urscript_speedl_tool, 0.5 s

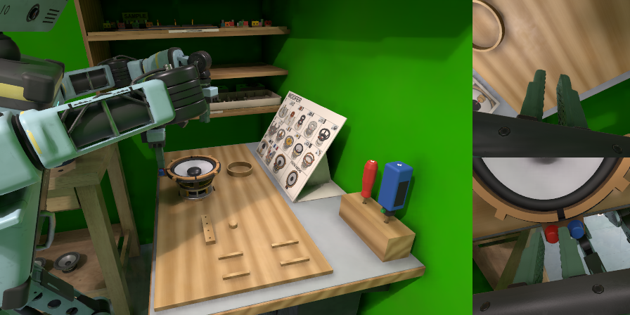R -250 378 800, 0 100 1, 21 1 -98, 18. L -130 306 1028, 0 100 0, -84 0 54, 15. Base. Camera 505, -1 42 91, 100 3 0

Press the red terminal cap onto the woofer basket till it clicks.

speedl(in_tool([-0.002, -0.001, -0.141, -0.01, -0.01, 0.00]), a=5) # right
rq_move(214) # right
speedl(in_tool([0.000, 0.000, 0.000, 0.00, 0.00, 0.00]), a=5) # left
rq_move(221) # left
set_base([0.000, 0.000, 0.000])
